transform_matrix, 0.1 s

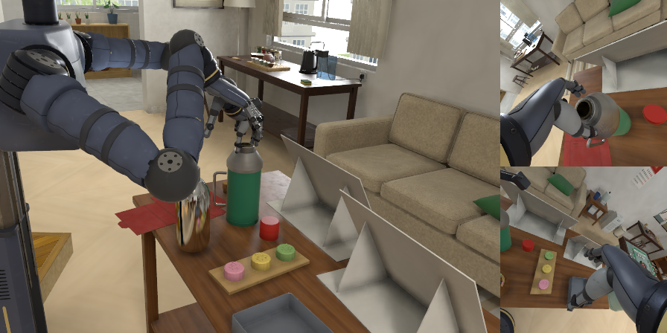R 468 -148 428, 0 0 -100, 100 0 0, 96, tips 15 -12 123, 21 106 124, 4 106 125, -13 107 122, -28 104 102. L 577 197 270, 0 0 -100, -71 -70 0, 78, tips 15 0 125, 24 -93 126, 6 -94 126, -10 -41 63, -22 -40 57. Camera 298 -1121 749, 20 90 -38, 98 -20 5
right matrix: -0.001 1.000 -0.001 0.468 1.000 0.001 -0.001 -0.148 -0.001 -0.001 -1.000 0.428; gripper: 0.096; thumb: 0.015 -0.012 0.123; index: 0.021 0.106 0.124; middle: 0.004 0.106 0.125; ring: -0.013 0.107 0.122; little: -0.028 0.104 0.102
left matrix: 0.703 -0.711 0.000 0.577 -0.711 -0.703 -0.001 0.197 0.001 0.001 -1.000 0.270; gripper: 0.078; thumb: 0.015 0.000 0.125; index: 0.024 -0.093 0.126; middle: 0.006 -0.094 0.126; ring: -0.010 -0.041 0.063; little: -0.022 -0.040 0.057

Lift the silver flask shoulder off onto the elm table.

right matrix: -0.001 1.000 0.000 0.468 1.000 0.001 -0.001 -0.147 -0.001 0.000 -1.000 0.428
left matrix: 0.521 -0.853 -0.001 0.577 -0.853 -0.521 0.000 0.197 0.000 0.001 -1.000 0.270; ring: -0.010 -0.041 0.065; little: -0.022 -0.040 0.058
